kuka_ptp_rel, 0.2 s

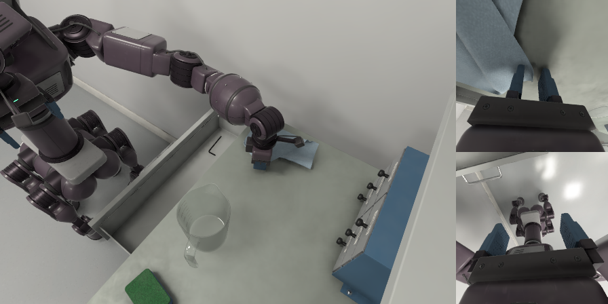R joints 119 55 -41 122 -65 115 -79, 523 -83 1136, 0 0 -100, 0 -100 0, 94. L joints 105 45 -48 42 69 -96 42, 911 281 895, 0 1 -100, 43 -90 0, 28. Torso joints 103. Camera 1100 -144 1565, -35 47 -81, 81 59 -1

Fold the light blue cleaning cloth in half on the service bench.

R: PTP_REL {A1 0.01, A2 -0.06, A3 -0.04, A4 -0.06, A5 -0.04, A6 0.01, A7 -0.01}
L: PTP_REL {A1 -0.02, A2 -0.02, A3 0.00, A4 -0.11, A5 -0.01, A6 0.08, A7 -0.08}
